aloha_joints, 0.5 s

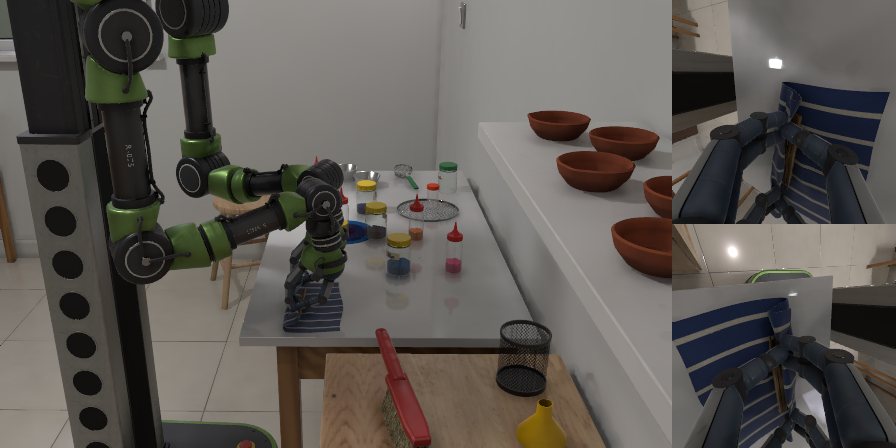R joints -28 -7 111 -5 -93 -154, 330 -68 36, -48 -1 -88, -88 -1 48, 0, tips 0 -4 143, 12 5 146, -12 3 145. L joints -30 -7 110 -6 -94 -150, 326 52 36, -48 -1 -88, 88 2 -48, 0, tips 0 5 142, 12 -7 144, -12 -7 144. Torso joints 618. Base. Camera 507 -1347 728, -7 93 -37, 100 7 -1
[-0.527, -0.116, 1.921, -0.104, -1.639, -2.612, 0.00, 0.000, 0.005, 0.142, 0.012, -0.007, 0.144, -0.012, -0.007, 0.144, -0.482, -0.127, 1.933, -0.090, -1.631, -2.689, 0.00, 0.000, -0.004, 0.143, 0.012, 0.005, 0.146, -0.012, 0.003, 0.145, 0.618, 0.000, 0.000, 0.000]

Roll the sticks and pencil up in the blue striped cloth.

[-0.485, -0.058, 1.831, -0.050, -1.677, -2.645, 0.00, 0.000, -0.001, 0.139, 0.012, -0.002, 0.142, -0.012, -0.002, 0.142, -0.448, -0.063, 1.837, -0.045, -1.675, -2.717, 0.00, 0.000, 0.003, 0.140, 0.012, -0.001, 0.143, -0.012, -0.001, 0.142, 0.618, 0.000, 0.000, 0.000]
